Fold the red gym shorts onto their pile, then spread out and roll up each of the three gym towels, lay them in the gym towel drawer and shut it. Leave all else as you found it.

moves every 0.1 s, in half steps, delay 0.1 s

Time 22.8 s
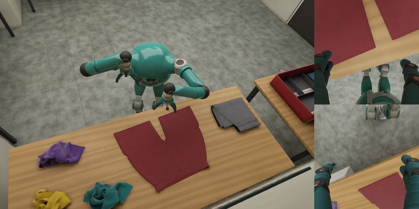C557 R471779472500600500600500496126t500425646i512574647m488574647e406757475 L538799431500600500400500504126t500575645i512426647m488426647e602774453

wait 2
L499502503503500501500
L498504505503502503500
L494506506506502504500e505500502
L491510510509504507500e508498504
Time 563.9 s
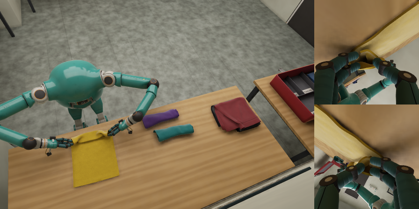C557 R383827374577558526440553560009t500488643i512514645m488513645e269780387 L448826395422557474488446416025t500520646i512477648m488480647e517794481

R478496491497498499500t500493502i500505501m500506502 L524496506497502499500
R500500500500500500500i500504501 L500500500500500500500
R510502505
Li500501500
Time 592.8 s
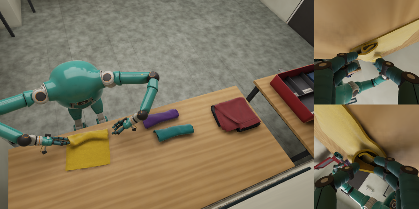C557 R376824376580556522442562553026t500478645i512522646m488521647e264777394 L453820398420556478496459409033t500526645i512475646m488475646e515778483

R489500498t500494500i500505500m500506500 L503492501
R503500501 L500500500500500500500
hold
R502500499
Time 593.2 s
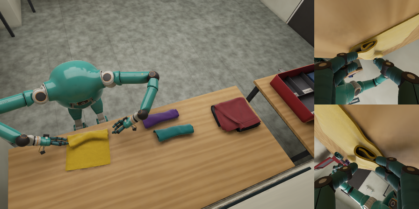C557 R375824375580556522442562553035t500473646i512526646m488525647e263775396 L454819398420556478494456410033t500526645i512475646m488475646e515778484

hold
hold
R492486503490494497500 L499496496493506498500
R484472504482488496500 L498490494483512495500
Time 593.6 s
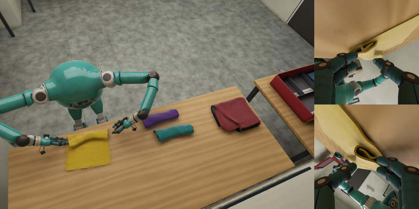C557 R375824375580556522442563552037t500472646i512527646m488527647e263775396 L454819398420556478494456410033t500526645i512475646m488475646e515778484

R480466503479486495500 L498486494481514494500
R482468502481486494500 L498488494482514496500
R489480500488492496500 L498492494489508498500
R496494499 L499498498
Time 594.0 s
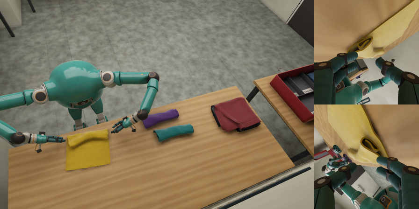C557 R371817376580556521440572536037t500472646i512527646m488527647e261770401 L453817397420555479484445418033t500526645i512475646m488475646e515778482

hold
hold
R502500499472480493500t500496500i500504500m500504500 L500500500469520492500t500505500i500495500m500496500
R502500499444460486500t500487500i500512500m500513500 L498500501439542484500t500513500i500487500m500487500
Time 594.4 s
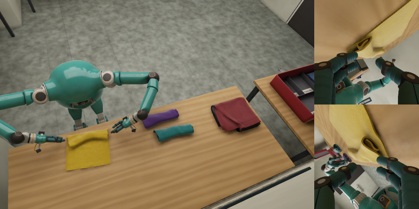C557 R370817376580556521440573533038t500472646i512527646m488527647e261769402 L453817396420556478482443420034t500526645i512475646m488475646e515778482

R501500497434452481500t500480500i500520500m500520500 L499502503429550479500t500521500i500479500m500479500
R501500497434452481500t500475500i500525500m500525500 L501502502429552479500t500524500i500476500m500476500
R502500499434452481500 L500500500427552482500i500482500m500482500
R502500499434452481500 L498500501427550482500
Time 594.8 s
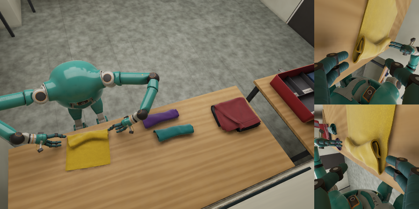C557 R371817375580556522450582473081t500450646i512548647m488548647e261770401 L453817397420556479450418472077t500548646i512454647m488454647e516780482

R499502498434454481500 L499500503427550480500e500502500
R499500498434454481500 L501500502427550480500
R500500500432452482500 L500500500427550480500
R502500499432452482500 L500502500429550481500
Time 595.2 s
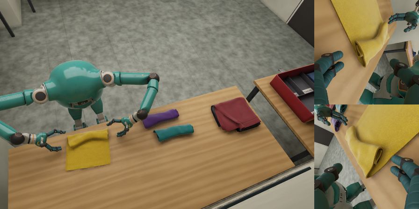C557 R371818375580556522479560423094t500444646i512555646m488555647e261770400 L452816397420556478440429538089t500554645i512448647m488447647e516781483

R502500499434454481500 L500500500429552481500
R500500500436454481500 L500500500427550482500e500504500
R500500500434454481500 L500500500427550480500
R500500500434452481500 L500500500427550480500
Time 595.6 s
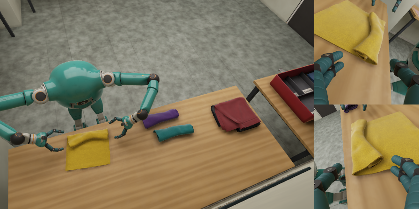C557 R371818375580556522516516403094t500444646i512555646m488555647e261770400 L452817398420556478457472586089t500554645i512447647m488447647e516783483

R500500500434452481500 L500500500429550481500
R500500500434454481500 L502500499427552482500
R500500500434454481500 L500500500427552480500
R500500500431452480500 L500500500427550480500e501504502
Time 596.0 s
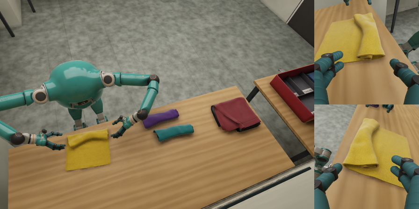C557 R371817374580556522547465419094t500444646i512555646m488555647e261770400 L453817398420556479493527596089t500554645i512447647m488447647e516785483

R500500500431450480500 L498500501429550481500
R500500500432452482500 L500500500429550481500
R500500500431452480500 L500502500427550480500
R500500500431452480500 L500500500427550480500
